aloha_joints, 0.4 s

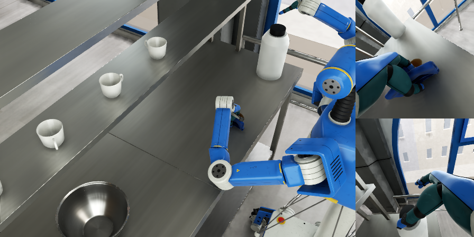R joints 136 116 -94 118 -123 114 -49, 416 -548 418, 71 -28 -65, -37 -93 0, 96, tips 15 -13 123, 21 106 124, 4 106 125. L joints 59 28 -49 100 78 -73 -18, 480 -90 22, 0 0 -100, 1 100 0, 26, tips 15 -27 124, 21 -67 125, 4 -69 125. Torso joints 549. Camera 116 1158 1286, 34 -63 -70, -88 -47 0
[1.036, 0.484, -0.855, 1.753, 1.364, -1.283, -0.320, 0.27, 0.015, -0.027, 0.124, 0.021, -0.067, 0.125, 0.004, -0.069, 0.125, 2.369, 2.022, -1.643, 2.059, -2.151, 1.997, -0.850, 1.00, 0.015, -0.013, 0.123, 0.021, 0.106, 0.124, 0.004, 0.106, 0.125, 0.549]

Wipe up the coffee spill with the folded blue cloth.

[1.022, 0.478, -0.868, 1.744, 1.346, -1.267, -0.322, 0.12, 0.018, -0.055, 0.113, 0.020, -0.046, 0.118, 0.004, -0.059, 0.122, 2.369, 2.022, -1.644, 2.058, -2.151, 1.996, -0.849, 1.00, 0.015, -0.013, 0.122, 0.021, 0.106, 0.124, 0.004, 0.106, 0.125, 0.549]
